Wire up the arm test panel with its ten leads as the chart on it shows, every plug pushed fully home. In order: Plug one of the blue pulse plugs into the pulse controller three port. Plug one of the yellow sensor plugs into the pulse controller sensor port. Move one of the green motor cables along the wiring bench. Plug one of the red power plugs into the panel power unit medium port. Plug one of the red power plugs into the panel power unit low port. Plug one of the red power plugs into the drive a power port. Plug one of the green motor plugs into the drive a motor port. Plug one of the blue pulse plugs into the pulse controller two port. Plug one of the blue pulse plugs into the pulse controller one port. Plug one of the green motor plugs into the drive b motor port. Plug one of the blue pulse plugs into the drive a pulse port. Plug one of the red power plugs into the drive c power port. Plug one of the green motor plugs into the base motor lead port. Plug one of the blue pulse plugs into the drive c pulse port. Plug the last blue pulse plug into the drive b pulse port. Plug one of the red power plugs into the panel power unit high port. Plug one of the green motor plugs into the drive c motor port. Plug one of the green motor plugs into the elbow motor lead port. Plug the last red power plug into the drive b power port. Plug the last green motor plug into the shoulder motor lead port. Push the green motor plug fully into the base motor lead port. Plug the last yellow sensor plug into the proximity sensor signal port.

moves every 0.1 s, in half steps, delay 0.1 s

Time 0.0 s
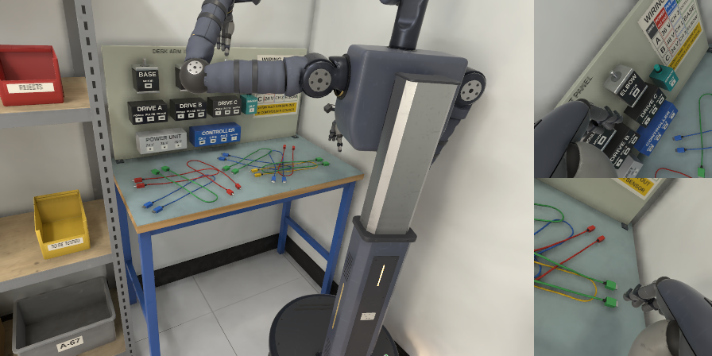C527 R583629585500600500488500599096t515488623i521606624m504606625r487607622l472604602e639629524 L470546576500600500512500401096t515512623i521394624m504394625r487393622l472396602e458555498

hold
B500500501
B500500505
B500500511
B500500517
B500500522
L499500498 B500500527
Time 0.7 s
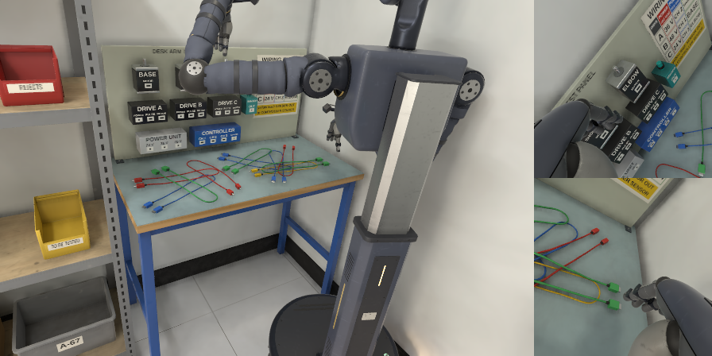C527 R580629584500600500485500599096t515488623i521606624m504606625r487607622l472604602e637629526 L467546571500600500515500401096t515512623i521394624m504394625r487393622l472396602e458555491

L499500498 B500500531
B500500536
B500500541
B500500546
B500500550
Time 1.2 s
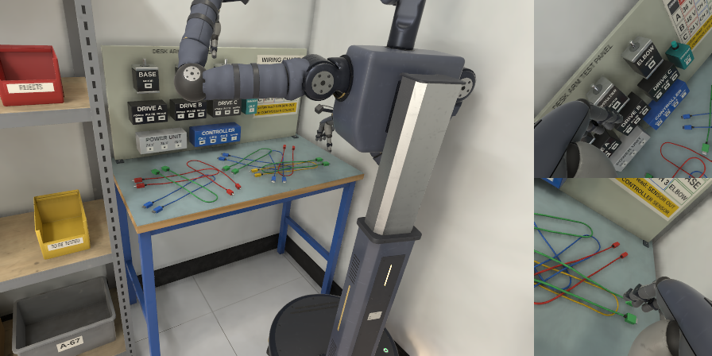C527 R568629581500600500472500596096t515488623i521606624m504606625r487607622l472604602e632629531 L458547553500600500528500404096t515512623i521394624m504394625r487393622l472396602e460555472

R499500498 L499500498 B500500555
B500500559
B500500562
L501498498 B500500565
B500500569
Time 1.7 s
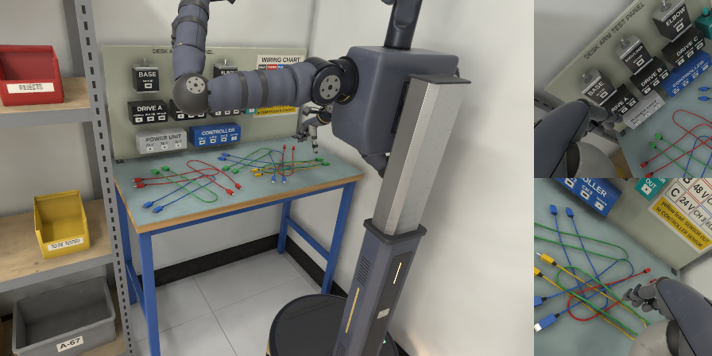C527 R550629572500600500452500587096t515488623i521606624m504606625r487607622l472604602e623629538 L448547521500600500548500412096t515512623i521394624m504394625r487393622l472396602e468555441

R500498500 B500500573
B500500576
B500500578
B500500580
B500500582
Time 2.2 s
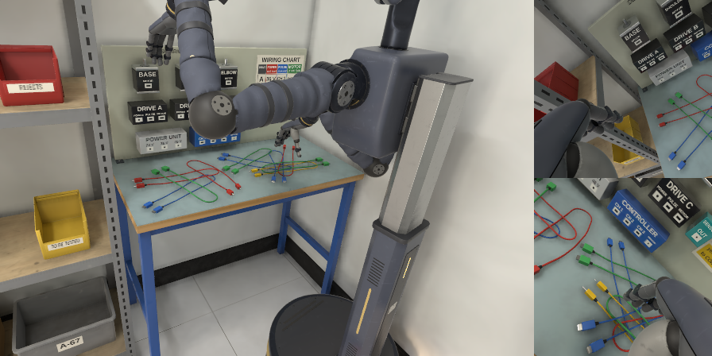C527 R529628555500600500429500571096t515488623i521606624m504606625r487607622l472604602e609629543 L446546477500600500571500429096t515512623i521394624m504394625r487393622l472396602e488556406

B500500583
B500500585
B500500586
B500500587
B500500587
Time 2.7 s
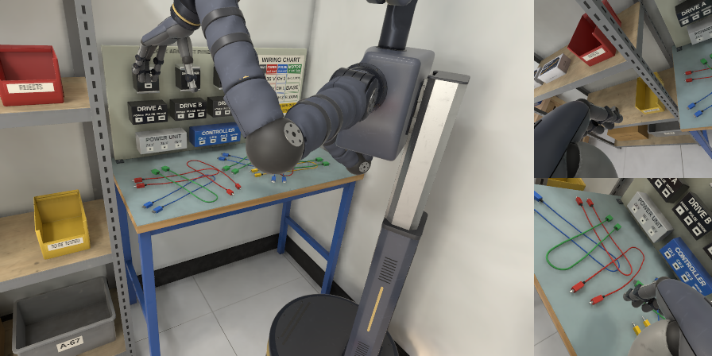C527 R513628531500600500411500545096t515488623i521606624m504606625r487607622l472604602e592629543 L459546430500600500589500455096t515512623i521394624m504394625r487393622l472396602e521556376

L502500499 B500500587
R500500500 B500500587
B500500587
B500500586
B500500584
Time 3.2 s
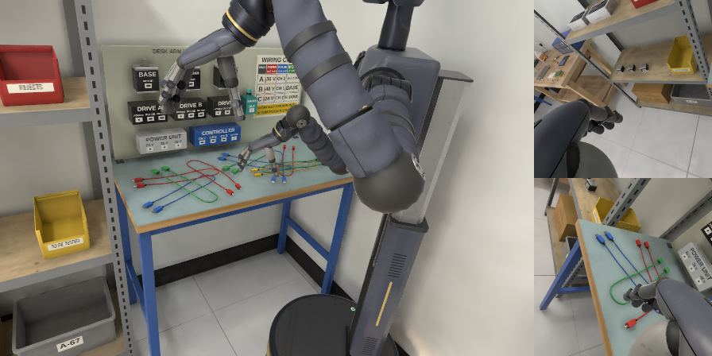C527 R505628501500600500401500513096t515488623i521606624m504606625r487607622l472604602e576629539 L486547389500600500599500486096t515512623i521394624m504394625r487393622l472396602e563556357

L501498502 B500500582
B500500580
B500500578
B500500576
B500500573
